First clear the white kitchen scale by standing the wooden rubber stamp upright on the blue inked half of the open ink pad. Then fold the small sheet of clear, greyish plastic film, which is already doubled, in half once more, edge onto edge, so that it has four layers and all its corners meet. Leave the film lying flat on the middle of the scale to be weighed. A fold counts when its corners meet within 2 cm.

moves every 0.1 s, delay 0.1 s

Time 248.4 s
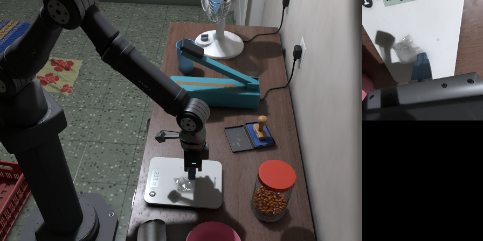C544 R508730425501600492497508600000

R500491500501500500500
R501489500
R502484501503500500500
R503480502505501500500
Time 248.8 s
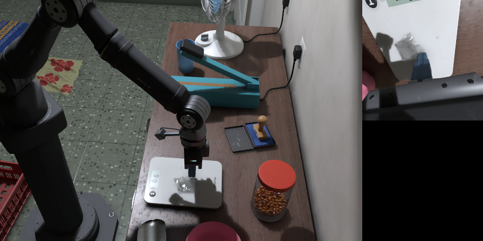C544 R508726425500600494498506600000

R502482501505501500500
R501487501504501501500
R501492501
R501497500
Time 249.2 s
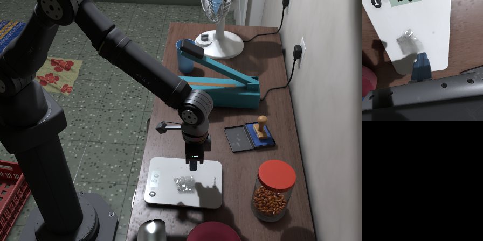C544 R509719425500600500499500600000

hold
hold
R499506498500499500510
R498512495500498500514
R497515494500498500500
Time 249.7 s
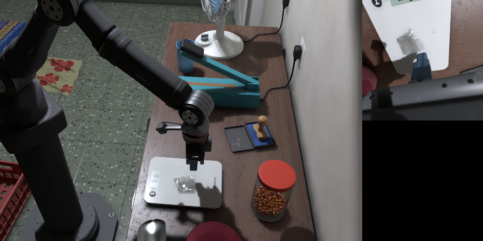C544 R509721425500600500498500600000

R498514495
R499509497500499500500
R500504498
R500504499
